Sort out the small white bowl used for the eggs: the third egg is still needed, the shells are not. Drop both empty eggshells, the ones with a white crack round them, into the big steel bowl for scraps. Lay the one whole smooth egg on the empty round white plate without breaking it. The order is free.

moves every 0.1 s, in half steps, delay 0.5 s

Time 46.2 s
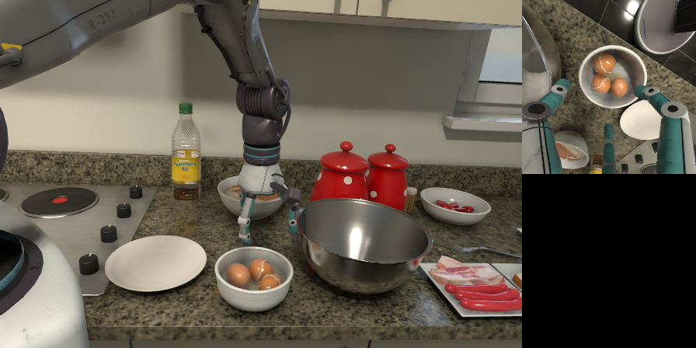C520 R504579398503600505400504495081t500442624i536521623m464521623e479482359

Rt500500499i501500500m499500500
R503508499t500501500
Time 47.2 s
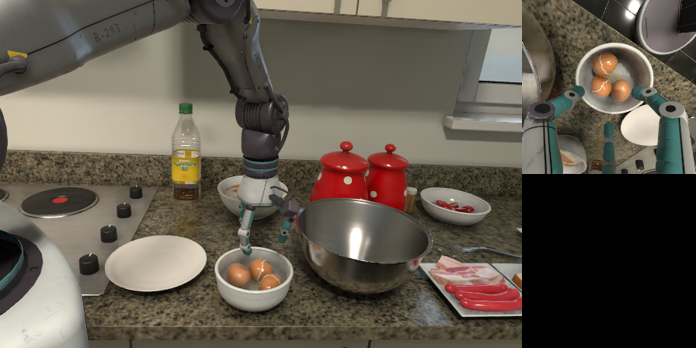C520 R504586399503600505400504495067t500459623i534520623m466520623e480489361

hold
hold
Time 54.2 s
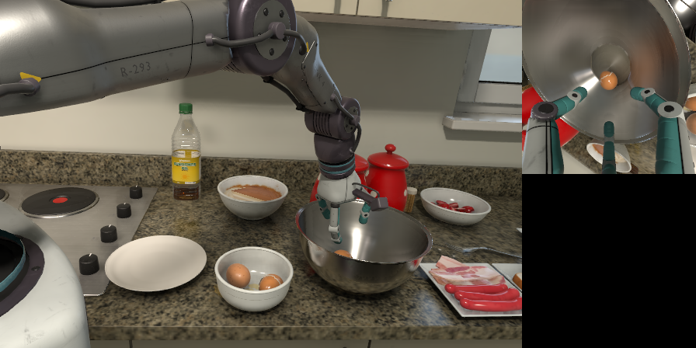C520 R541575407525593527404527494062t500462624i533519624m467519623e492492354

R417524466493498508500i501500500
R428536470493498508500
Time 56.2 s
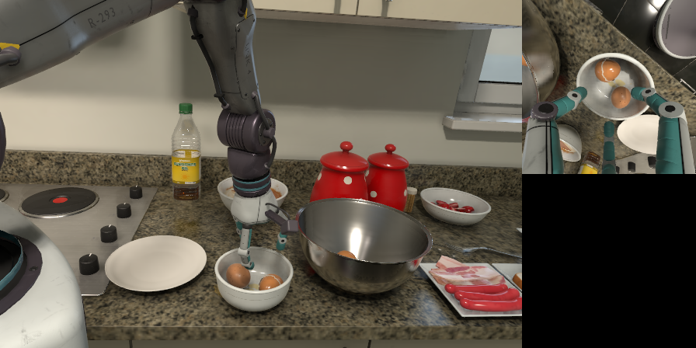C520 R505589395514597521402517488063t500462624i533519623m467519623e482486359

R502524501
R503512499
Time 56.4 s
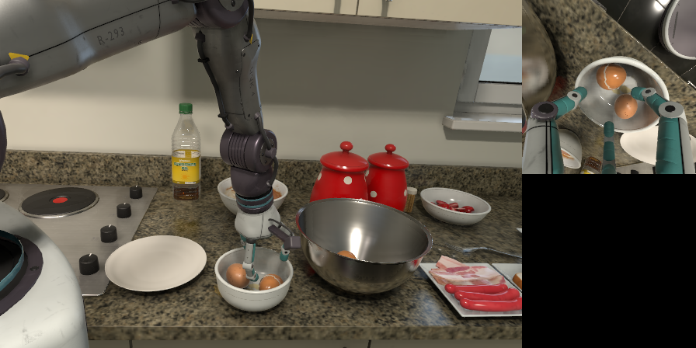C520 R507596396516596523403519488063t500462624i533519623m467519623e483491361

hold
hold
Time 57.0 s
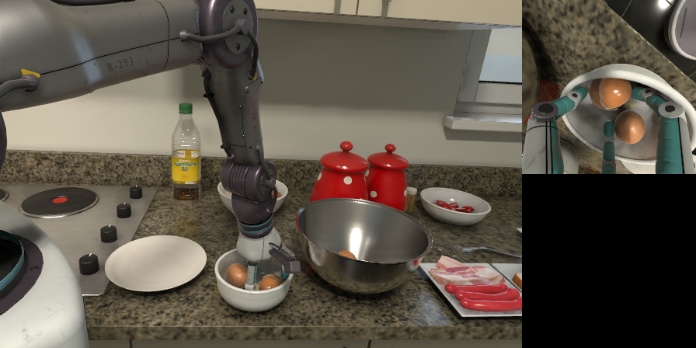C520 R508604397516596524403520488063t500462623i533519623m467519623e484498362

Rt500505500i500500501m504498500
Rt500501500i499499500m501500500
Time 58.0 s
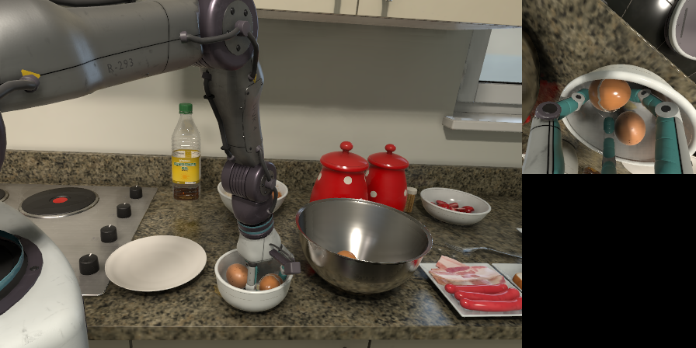C520 R508604397516596525403520488048t500467623i528516623m477513622e484498363

R499434496
R501434496
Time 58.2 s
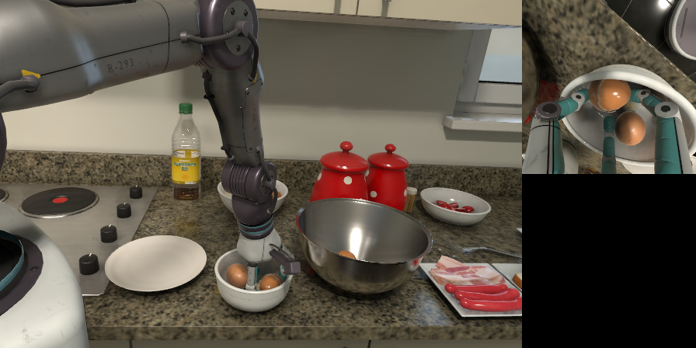C520 R508604397516596525403520488046t500467623i528516623m479512622e484498362

R501442498
R501464498
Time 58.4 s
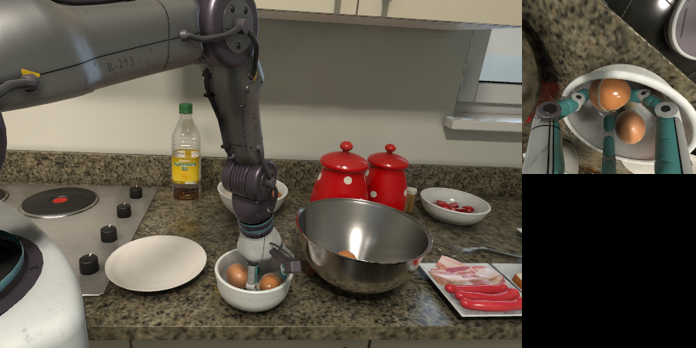C520 R508602397517596525403520488046t500467623i528516623m480512622e484494362

hold
hold
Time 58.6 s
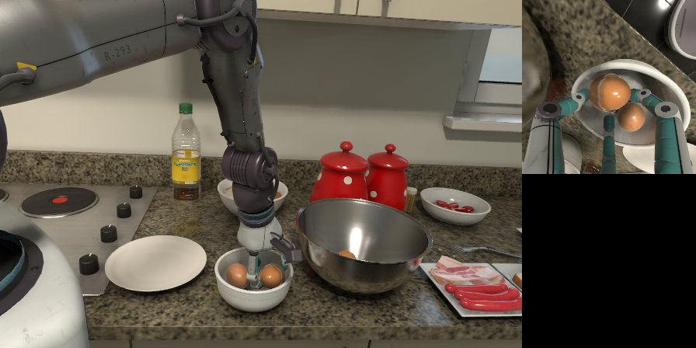C520 R508595397517595525403520488046t500467623i528516623m480512622e483488360

hold
R507478498501508503500
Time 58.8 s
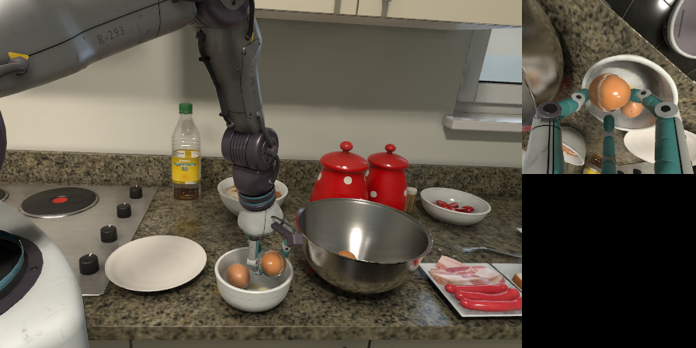C520 R508588397517595525403520488046t500467623i528516623m480512622e481483358

R515456501505520504500
R522446503507528504500
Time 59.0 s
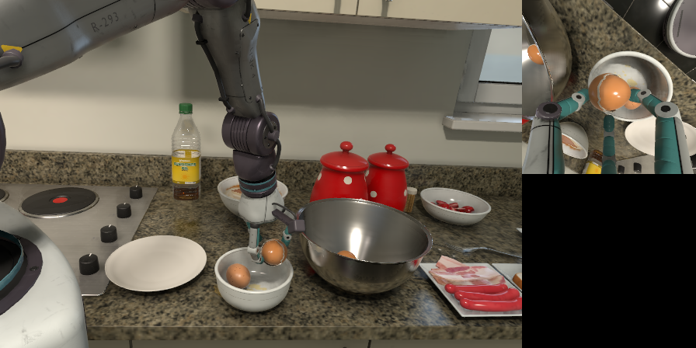C520 R508586397517595525403520488046t500467623i528516623m480512622e481482358

R528446503507532504500
R536452506509534505500
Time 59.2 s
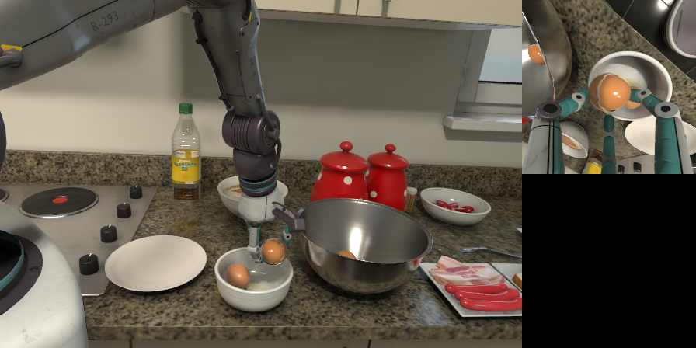C520 R508586397516596525403520488046t500467623i528516623m480512622e481482358

R541462509509534505500
R549472512508534507500
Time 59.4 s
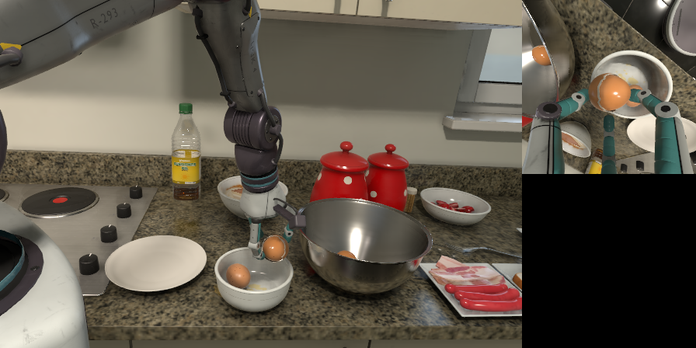C520 R509581398517595525402519495046t500467623i528516623m480512622e481479356

R553480511508534507500
R557490513509534505500
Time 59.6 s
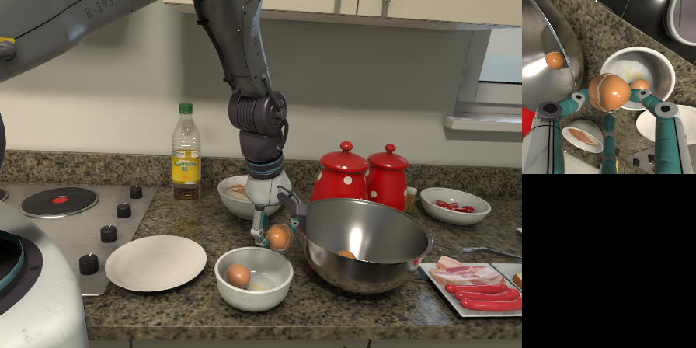C520 R512575398518595525402517507046t500467623i528516623m480512622e481476354

R559496513509534505500
R557504513509534505500
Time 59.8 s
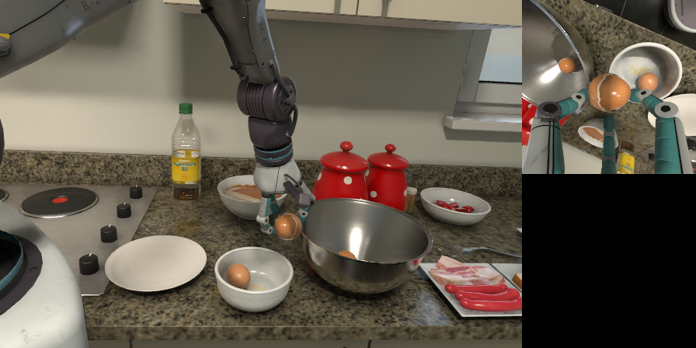C520 R516571400519595526403514520046t500467623i528516623m480512622e481475353

R556512510511534504500
R551522511511534504500
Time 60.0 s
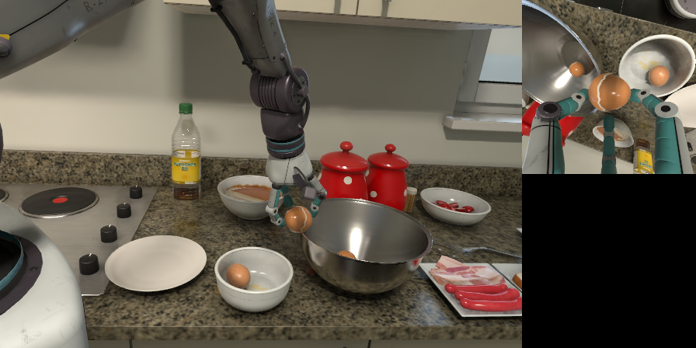C520 R521569401520594526406511533046t500467623i528516623m480512622e483477353

R547528509511534506500
R544536508511534506500
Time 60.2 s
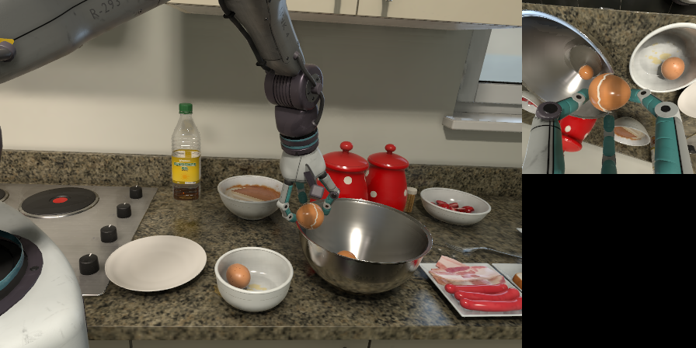C520 R528569403522594526411508545046t500467623i528516623m480512622e486480353

R538544506511532506500t500504499i495497499
R530548506511528506500t500501500i498499500
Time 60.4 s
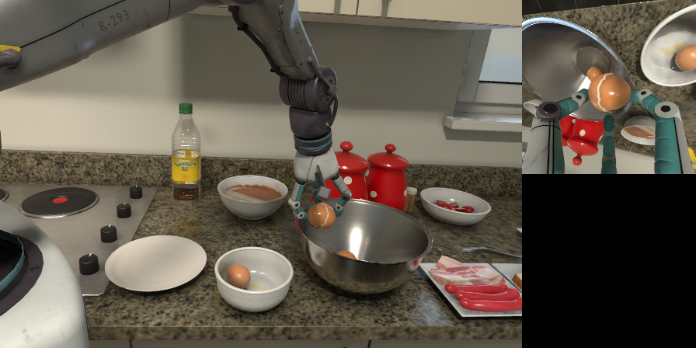C520 R534570404524593527417505556046t500467623i528516623m480512622e489484353

R522544503509524503500t500499500i501501500m499501500
R511526497506514502500t500497500i503502500m497502500
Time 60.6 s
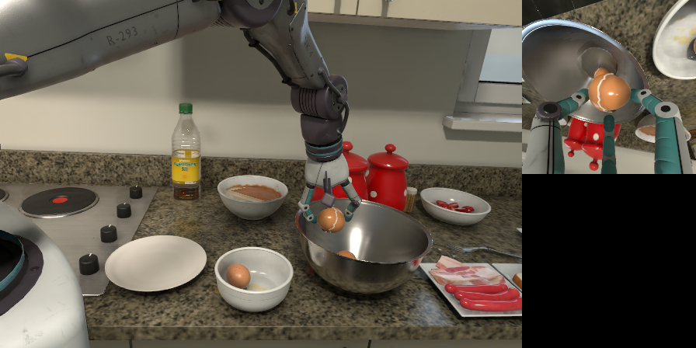C520 R539573406525593527425501566046t500467623i528516623m480512622e491490354

R503508497t500495500i504503500m495503500
Rt500495500i505503500m490506501
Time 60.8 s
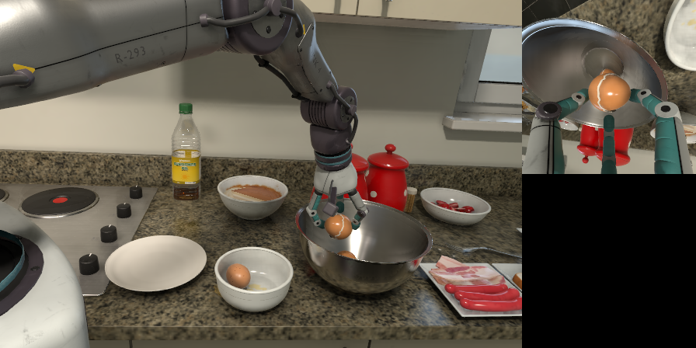C520 R543578407526593527433497575046t500467623i528516623m480512622e493496355

Rt500498500i502501500m491505501
Rm493504501
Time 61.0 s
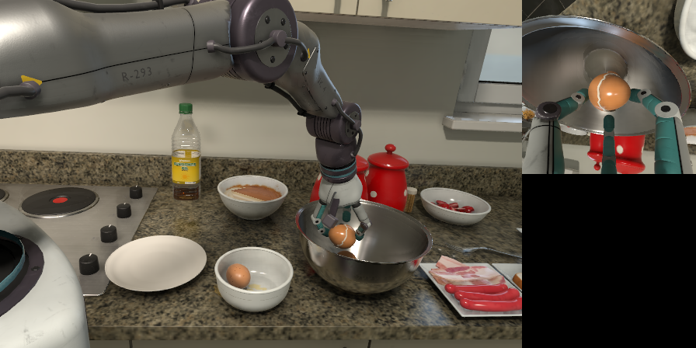C520 R545583408527592528441493580047t500466624i529517623m480512622e495502355

R501498496
hold
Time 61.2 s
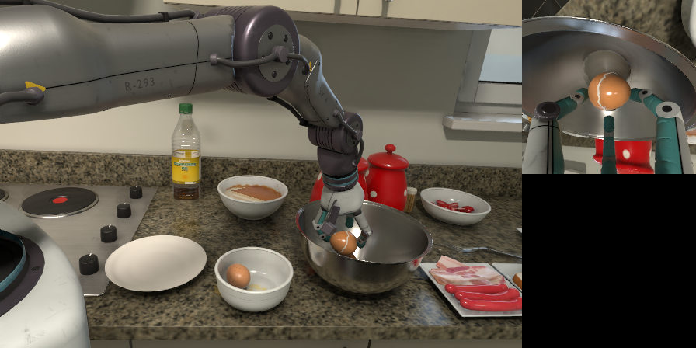C520 R546584408527592528442492581052t500464624i531518623m477513622e495503355

R499492496501506503500m499501500
R493482496501516509500
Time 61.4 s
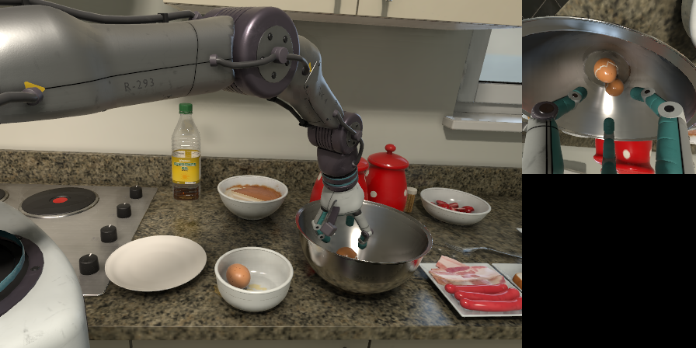C520 R546584408527592528442492581060t500461624i533519623m471516623e495504355

R489472494502526513500
R489468494501530515500
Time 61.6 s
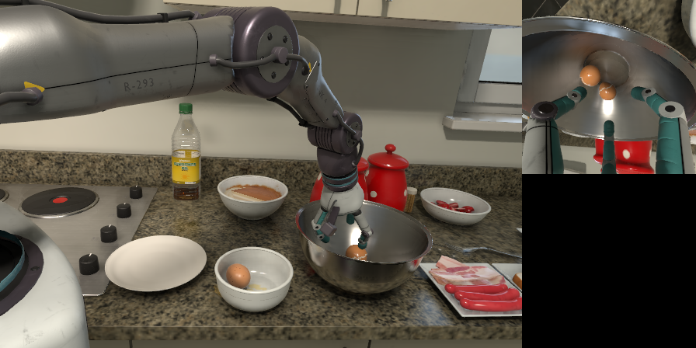C520 R546584408527592528442492581062t500462624i533519623m469518623e495504355

R487468494501532515500
R485470495501532515500
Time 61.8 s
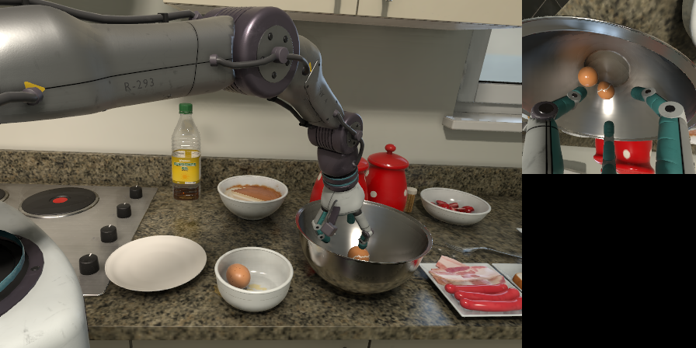C520 R546584407527592528444492582062t500462624i533519623m468518623e495503355

R483472494499532515500
R483476494499534515500
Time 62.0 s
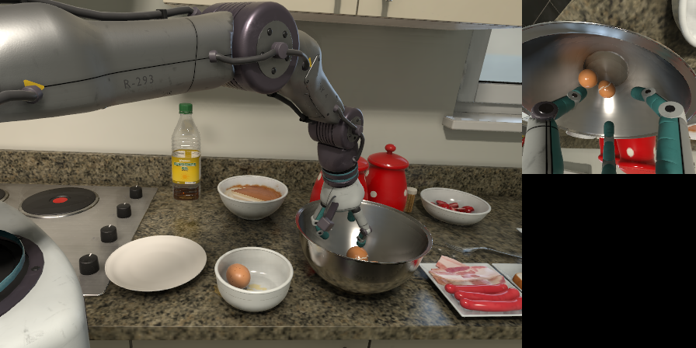C520 R545581407525593526452489587062t500462624i533519623m468519623e495501355

R481478494499534515500
R479478493499534515500
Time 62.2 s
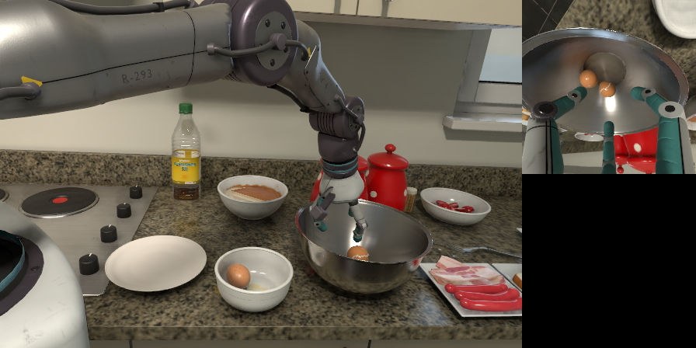C520 R543578407523594524463486592062t500462624i533519623m468519623e494500355

R477482494497532514500t500501500
R475486494498532512500
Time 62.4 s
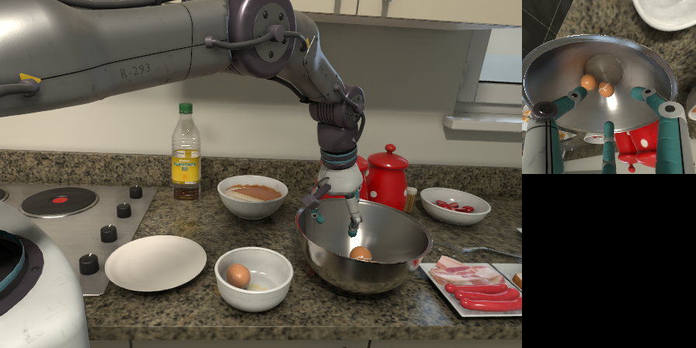C520 R541575406520596522475484596062t500462624i533519623m468519623e493498355

R473488493498534512500
R471488492496534511500
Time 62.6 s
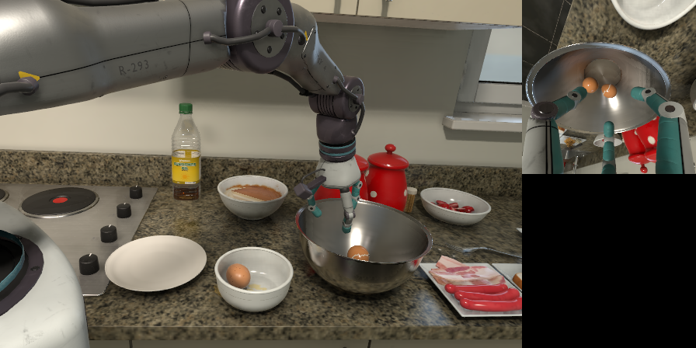C520 R539573406518597519489483598062t500462624i533519623m468519623e493497356

R471492492496534511500i499499500
R469494492496534511500
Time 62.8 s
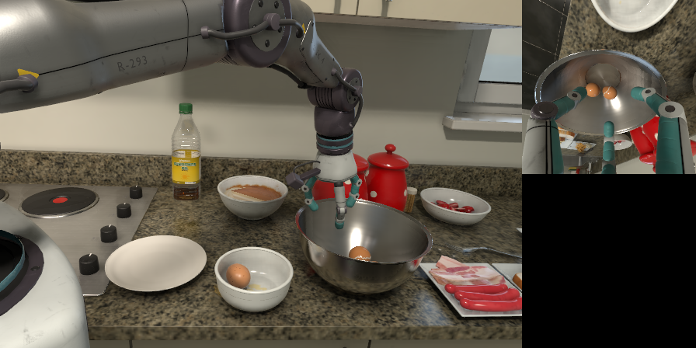C520 R537571406515598516502483599062t500462624i533519623m468519623e492496356

R467496491494534511500
R466498493495534509500
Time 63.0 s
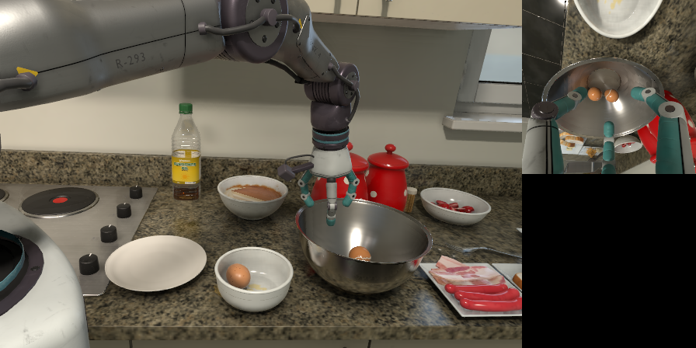C520 R534569405513598514515484598062t500462624i533519623m468519623e491494356

R466500493495534509500t500501499m501500500
R466500493493534508500t500501500
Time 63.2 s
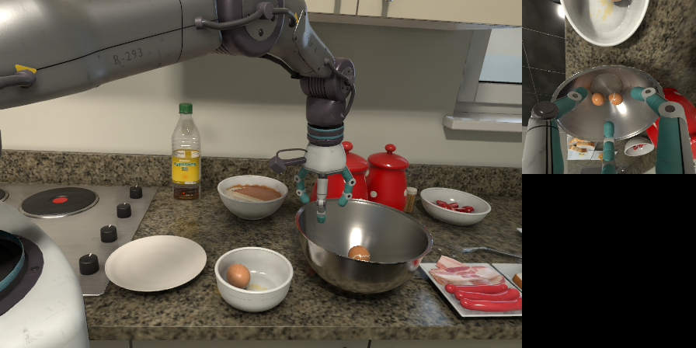C520 R531569405510599512528486595062t500462624i533519623m468519623e490493357

R467502491493534508500
R467504491493536508500
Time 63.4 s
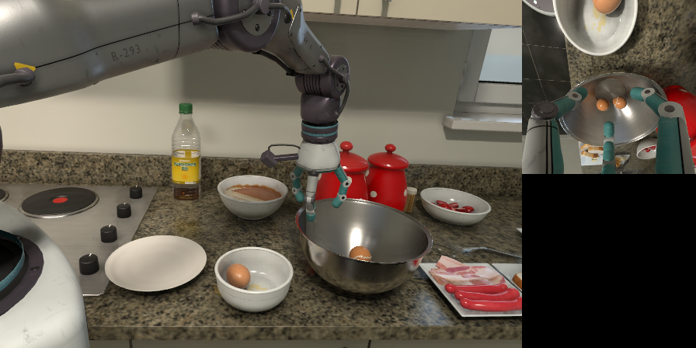C520 R526568404507599508543490590061t500462624i532519623m468519623e489492357

R466506493492536506500
R466510493492534506500
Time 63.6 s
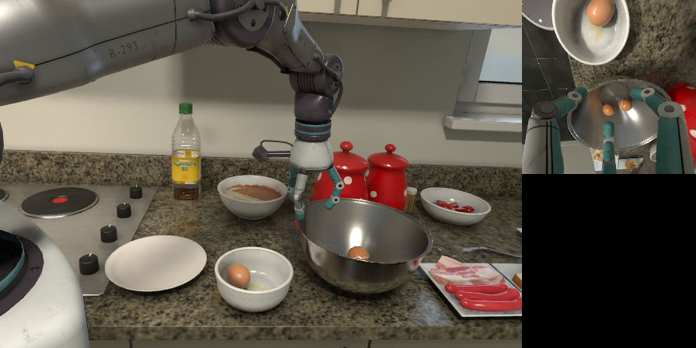C520 R524569404505600506552492585061t500463623i532519623m468519623e487491358

R466514493492534506500
R466516493491534503500
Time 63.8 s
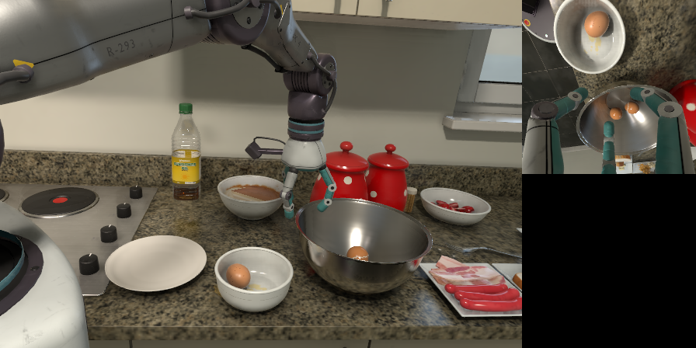C520 R520569403503600503562496578060t500463623i532519623m468518623e486491359

R467520491491534503500t500501500i499499500m501499500
R467526491491534503500
